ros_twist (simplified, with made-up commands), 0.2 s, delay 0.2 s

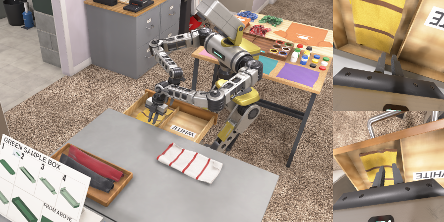R 367 -69 811, 8 -14 -99, -52 84 -16, 21. L 535 46 812, 22 -5 -97, -52 84 -16, 17. Base. Camera 1214 1327 1952, -41 -69 -59, -88 48 5

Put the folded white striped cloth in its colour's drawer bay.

right_twist: {linear: {x: 0.069, y: -0.029, z: 0.112}, angular: {x: 0.08, y: 0.11, z: 0.37}}
right_gripper: {position: 0.025}
left_twist: {linear: {x: -0.007, y: 0.035, z: 0.137}, angular: {x: 0.05, y: 0.11, z: 0.28}}
left_gripper: {position: 0.023}
cmd_vel: {linear: {x: 0.000, y: 0.000}, angular: {z: 0.00}}
